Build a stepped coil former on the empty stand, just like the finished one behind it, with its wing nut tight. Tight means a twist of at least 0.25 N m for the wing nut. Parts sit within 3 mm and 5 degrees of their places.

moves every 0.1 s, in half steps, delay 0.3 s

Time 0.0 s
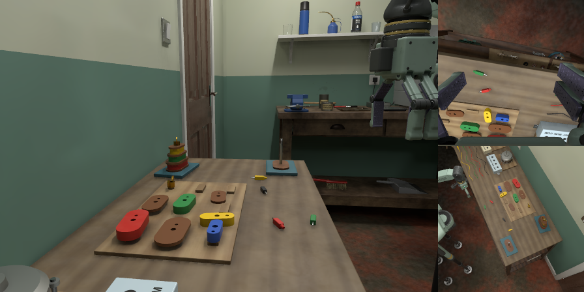C511 R575520381500600500501500400120e647496340

hold
B505502500
B516508500
B531516500
B542522500
B548524500
B544522499
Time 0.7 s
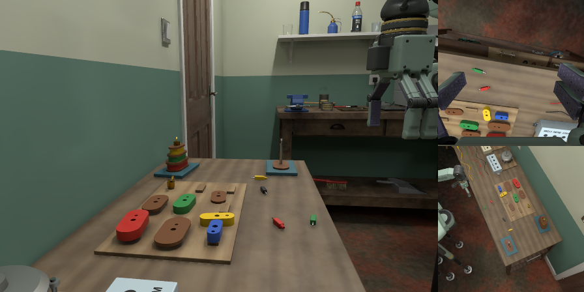C511 R573520380500600500501500400120e645496339

B534517499
B520510500
hold
hold
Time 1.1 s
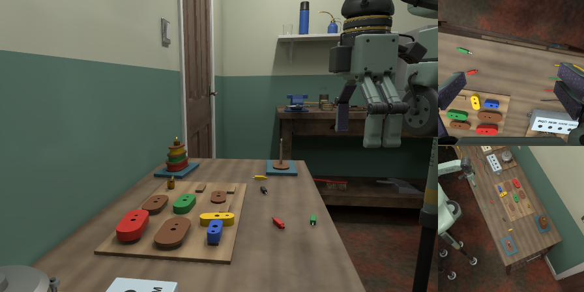C511 R553521369500600500501500400120e627496330

hold
hold
hold
hold
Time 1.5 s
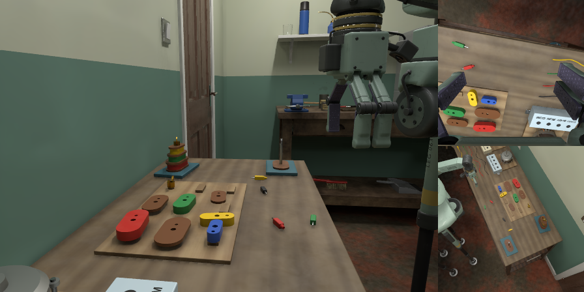C511 R550520368500600500501500400120e622496327

R499500502500500500460
R488504504500494500460e502476505
R473508509500488500460e501448513
R449514516500476500460e482434519
R427522523500466500460e451444515
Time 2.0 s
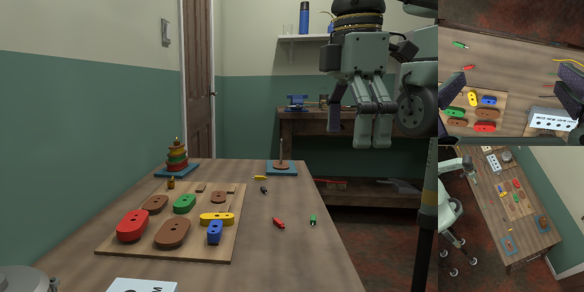C511 R550520368500600500501500400120e622496328

R408526526499458502462
R401528528499452502500
R395528532499450502500
R394528536499450502500e392504514
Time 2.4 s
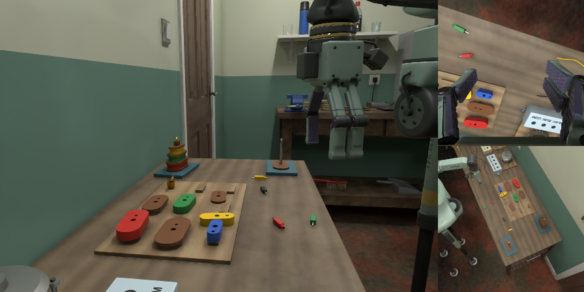C511 R540524371501600500517500401091e617485330

R390528539501450503500e388514518
R389530538501448503500
R389530538499448504500
R393530538499450504500e401510539
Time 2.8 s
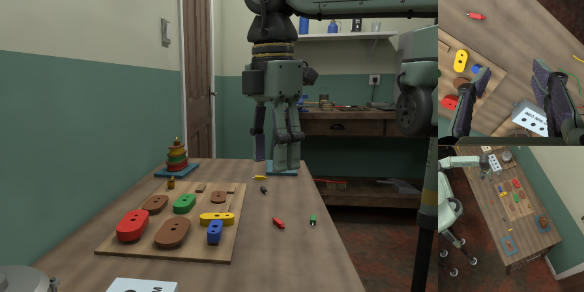C511 R522528376501600499545499411062e597480334

R389530538499450502500e399520544
R389530536499450502500
R390530539499450502500
R394528540500450504500
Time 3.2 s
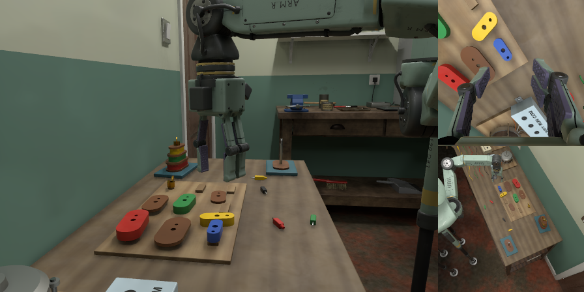C511 R497535385501600500576499435062e575481340

R397532539500452504500
R406536532499456502500
R421542527499462502500
R436546520499470502500
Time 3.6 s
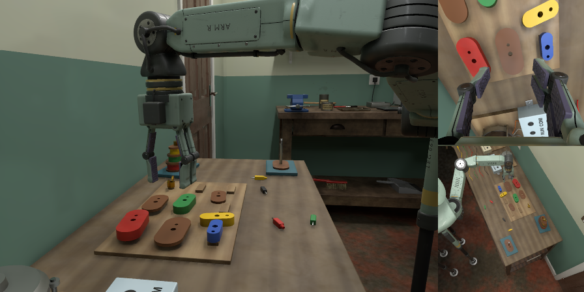C511 R475541392501600500594499466062e555485352

R463544511499482502500
R483534504
R497520501
hold
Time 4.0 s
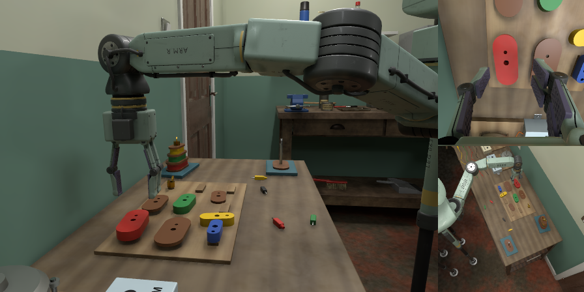C511 R459549398501600500600499492062e542491365

hold
hold
R502512501
R506524502500498500500
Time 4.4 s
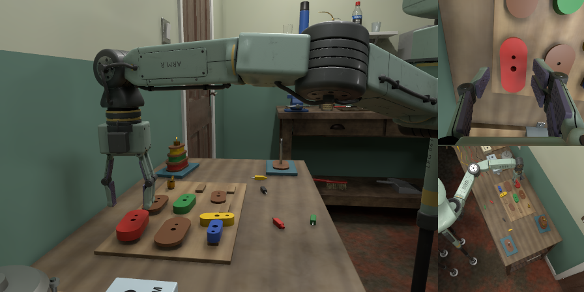C511 R457554399500600500600499495062e541493366

R506540502
R506546502
R504540501
R501524503
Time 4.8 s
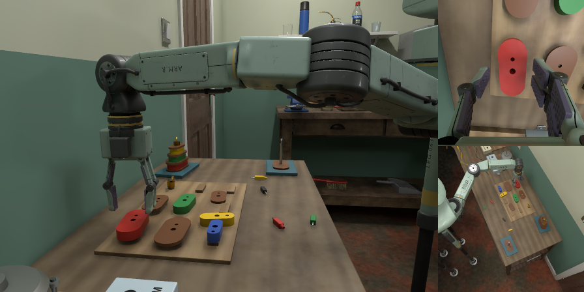C511 R457557399500600500600500496062e541494365

R500510500
R500504500
hold
hold
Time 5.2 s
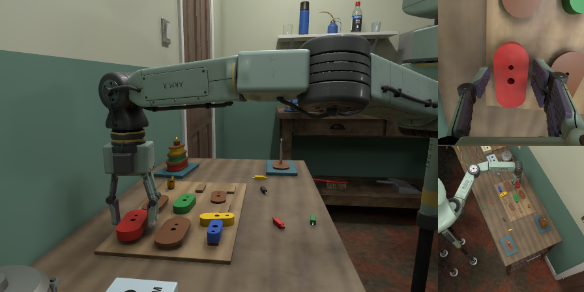C511 R458564399500600500600500496062e541498364

R500500500500500500474
hold
hold
hold
hold
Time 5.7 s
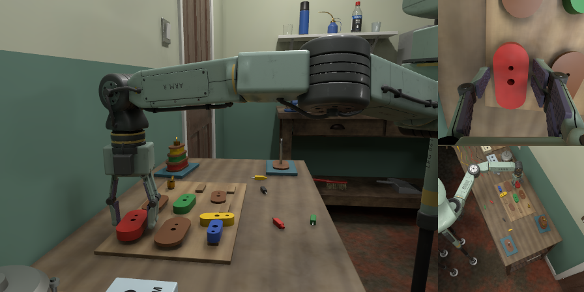C511 R458564399500600500600500496059e541498364

hold
hold
hold
R500494500
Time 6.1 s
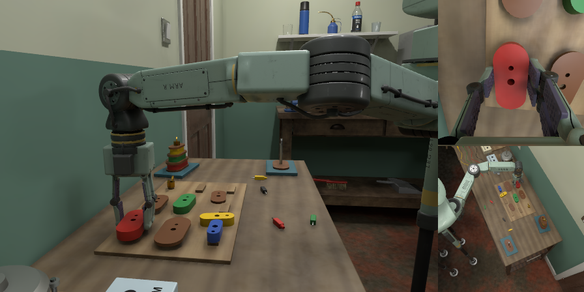C511 R458564399500600500600500496045e541498364

R500482500
R505460508
R516438519
R533436541
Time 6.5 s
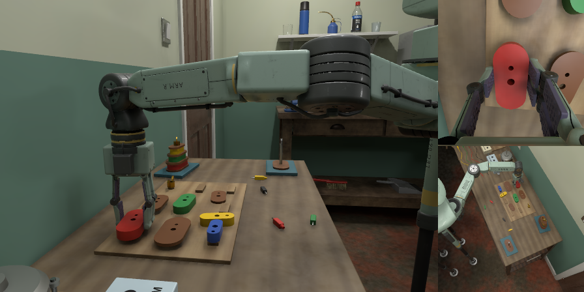C511 R458564399500600500600500496045e541498364

R553450562500502500500
R568468578500504500500
R572482584
R577486590501502498500
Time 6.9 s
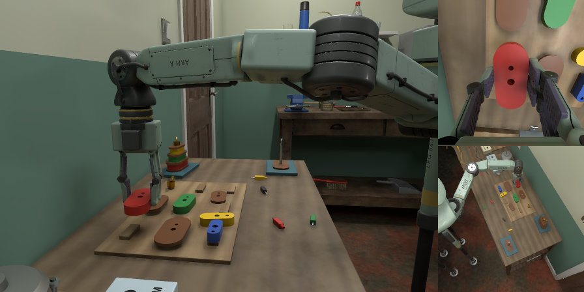C511 R463552405500600500600500496045e542492364

R575490587501502498500e500492504
R573488589e493506506
R571488588501504498500e489502511
R574486587
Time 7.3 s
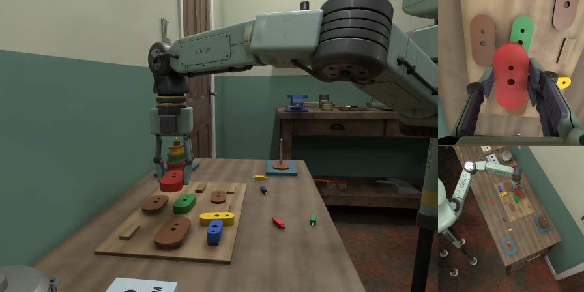C511 R478548422499600499600501494045e546486363

R575488587e482500523
R575490589501502498500e475516527
R573490593503504499500e473510537
R572488590
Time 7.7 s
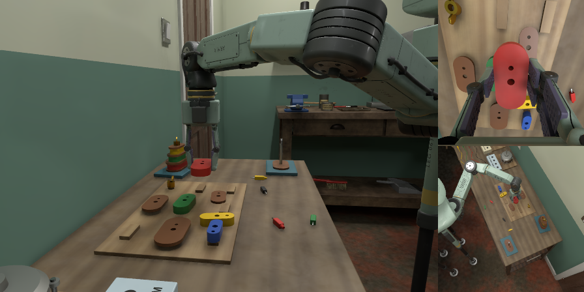C511 R493546440499600499600500492045e544484365

R575486589500502500500
R577484590500504500500e471498557
R578484593e464514565
R575484589501502498500e469506569
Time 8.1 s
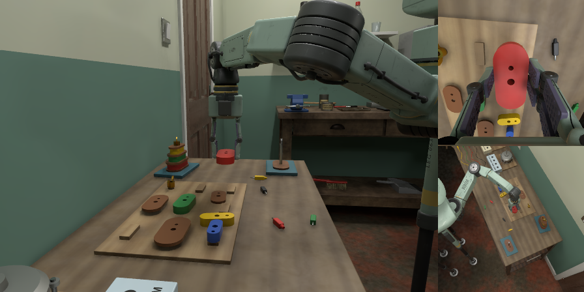C511 R508544458500600500600500490045e539485372

R575484589501502498500
R574486585
R574488585500504500500e479500582
R574488585e476516589
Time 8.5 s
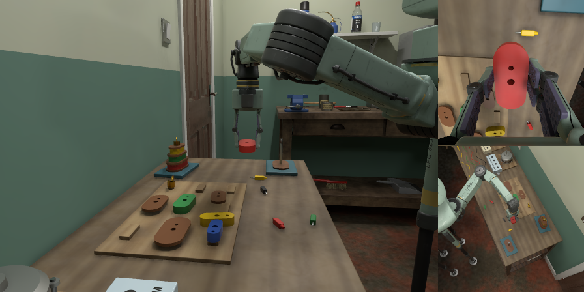C511 R523540477500600499599500489045e533485386

R575484589501504498500e484508597
R571484588e495490595
R569486583502502501500
R562496573502502501500
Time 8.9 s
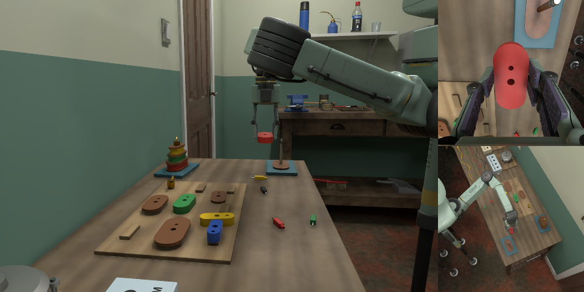C511 R539538495500600499599500487045e529484403

R551504561
R535512544
R515518521
R502518505
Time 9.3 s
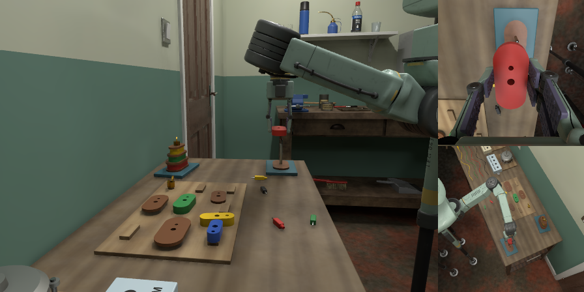C511 R552536511500600499599500485045e529482422

R498510499
hold
R500500500
hold
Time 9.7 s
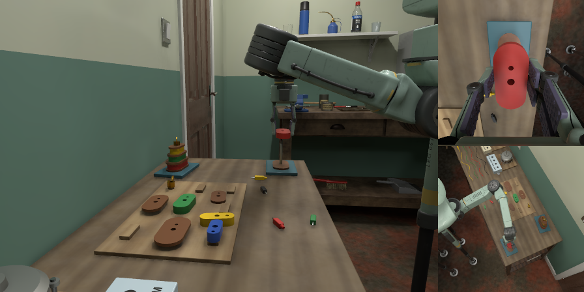C511 R555539515500600500599500485045e529482429

R498502499
R496504500500502500500
R495508502
R496510500
R498512499
R501512498
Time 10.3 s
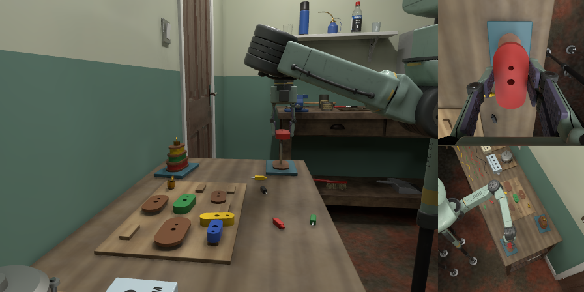C511 R555540515500600500599500484045e529483428

R502510501
hold
hold
hold
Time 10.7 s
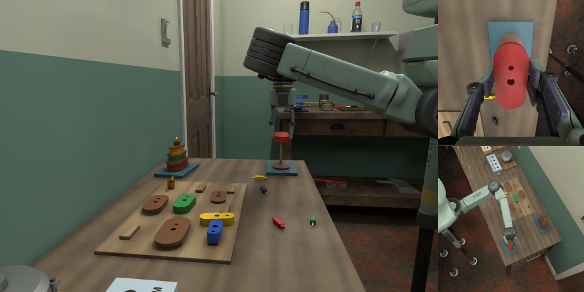C511 R554542515500600500599500484045e529484428

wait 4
R500508500
R500520500
R500538500
R502548501
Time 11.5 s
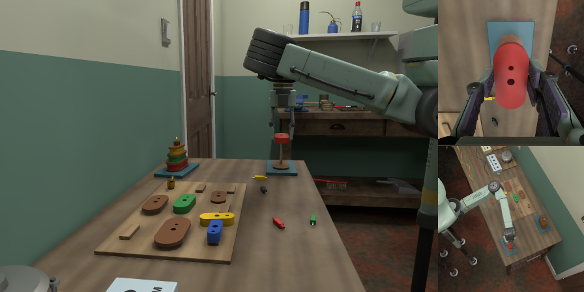C511 R554543515500600500599500484045e529484428

R502558501
R502556501
R502554501
R504550501
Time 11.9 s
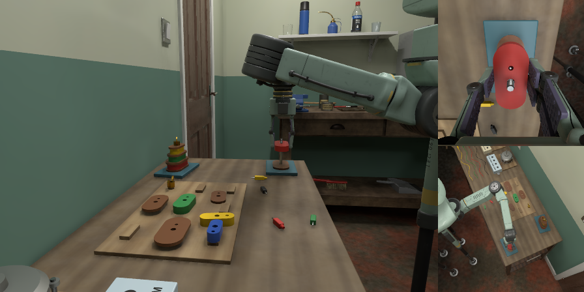C511 R554551515500600500599500484045e528487429

R502538501
R502524501
R502510501
hold
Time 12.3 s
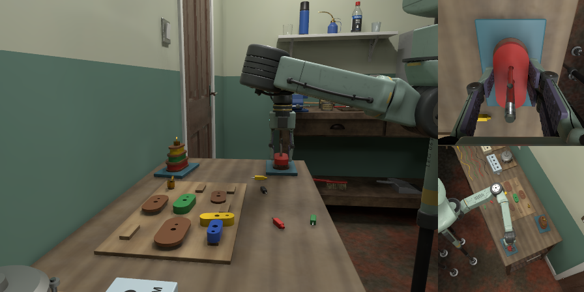C511 R554562515499600500599500484045e526492430

hold
R502508501500500500515
R502508501500500500514
hold
hold
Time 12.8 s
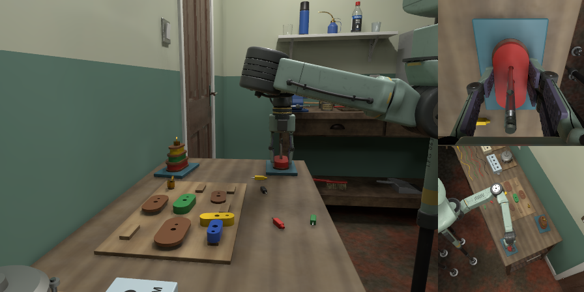C511 R554563515500600500599500484045e526493430

hold
R500498500
R500490500500500500510
R500478500
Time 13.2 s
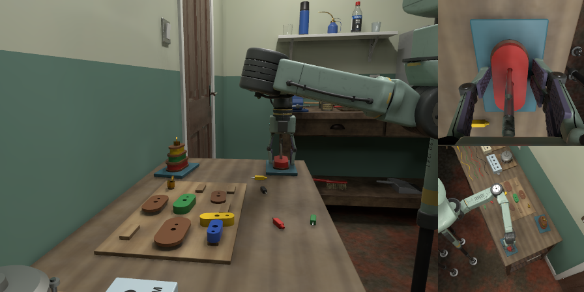C511 R555564515500600500599500484059e526494430

R499456497
R499430497
R495410490
R488402480
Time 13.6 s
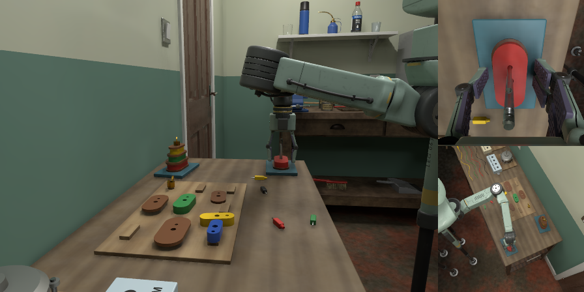C511 R555561515500600500599500484069e526493430

R472414457
R455448429
R443480409
R441500404
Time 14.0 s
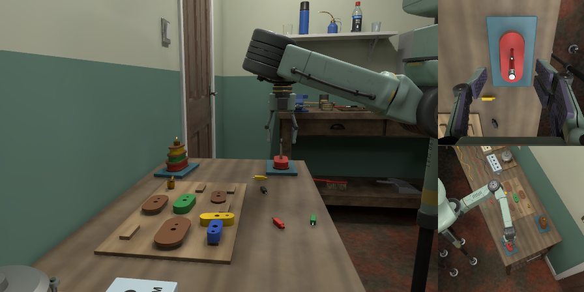C511 R553543512500600500599500484069e528485426

R437508402e504522396
R439510403e509526400
R436508400
R439506399
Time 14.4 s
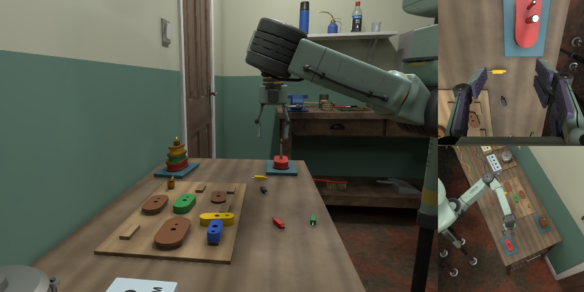C511 R542539494500600500599500484069e528484407

R439506399
R436506400
R435508402
R436510400
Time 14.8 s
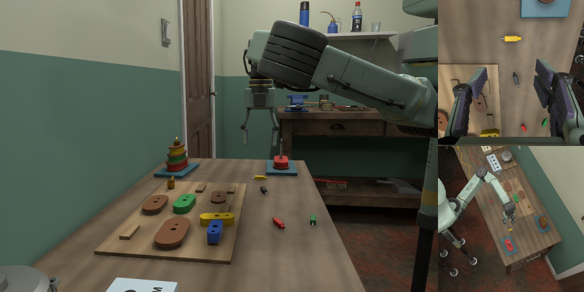C511 R531540477500600500599500484069e531489386

R439510399
R439510399
R439510399
R438510401
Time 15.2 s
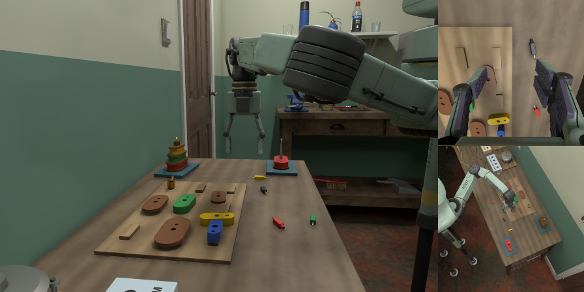C511 R516542453500600500599500484069e538493369

R435510404
R435508404
R433508401e533488470
R437508402e531482476
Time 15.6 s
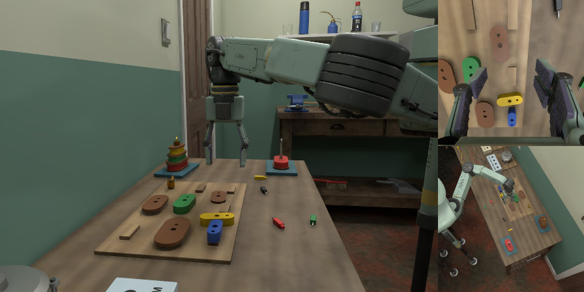C511 R503544433500600500599500484069e547498356

R440510401
R446512408
R449518416
R457528428
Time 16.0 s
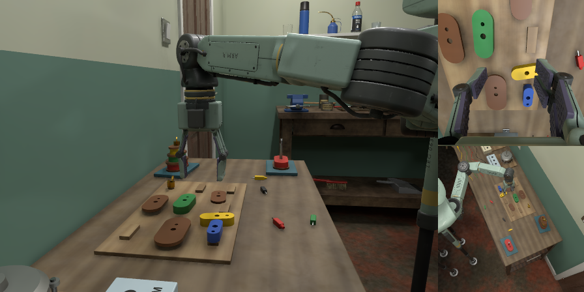C511 R490546412501600500599500484069e553497350

R468534449
R484534475
R494526493
hold
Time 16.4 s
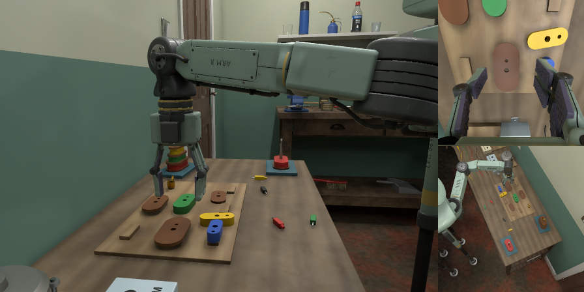C511 R481550396501600500599499484069e555500347

hold
hold
hold
R500514500
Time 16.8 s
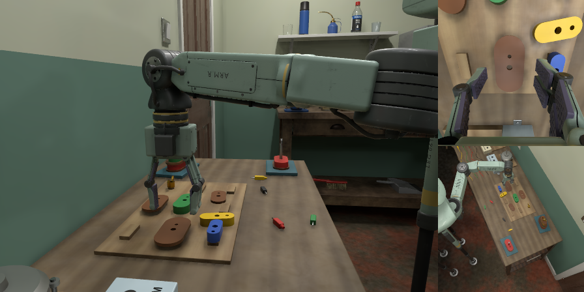C511 R479555394500600500599500484069e555503347

R498528499
R496544499
R496548500
R497540501
R500528500
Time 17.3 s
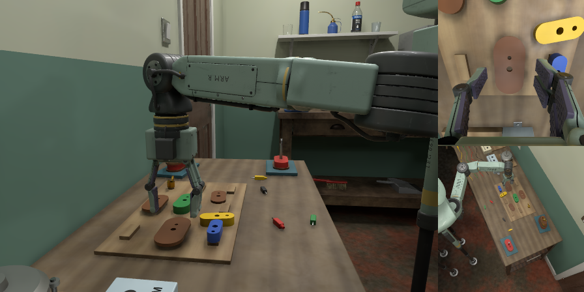C511 R479557394500600500599500484069e555504346

R500514500
hold
hold
R500498500500500500475
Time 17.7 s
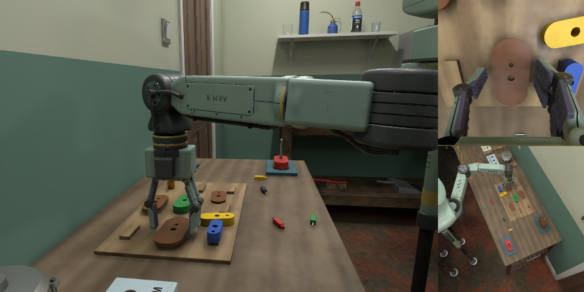C511 R478565394500600500599500484069e555508346

hold
hold
hold
hold
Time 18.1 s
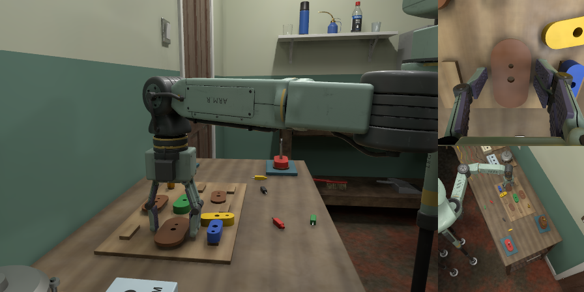C511 R479566394500600500599500484067e555508346

hold
hold
hold
R500498500
